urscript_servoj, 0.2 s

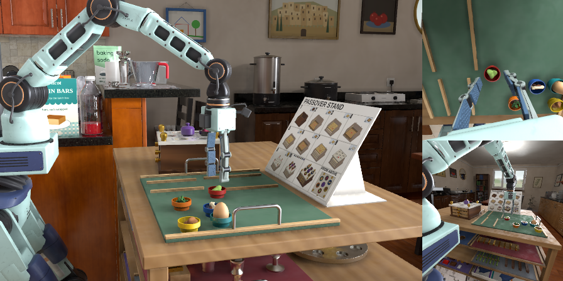R joints 24 44 0 79 0 57 -39, 566 -236 81, 0 0 -100, 26 -97 0, 62. Torso joints 376. Base. Camera 283 -1374 376, 22 96 -17, 97 -23 1
servoj([0.4137, 0.7704, -0.0027, 1.3826, 0.0041, 0.9899, -0.6826])
rq_move(141)
set_torso([0.376])
set_base([0.000, 0.000, 0.0000])

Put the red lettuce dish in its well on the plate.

servoj([0.4118, 0.7700, -0.0042, 1.3834, 0.0021, 0.9877, -0.6812])
set_base([0.000, 0.000, -0.0001])
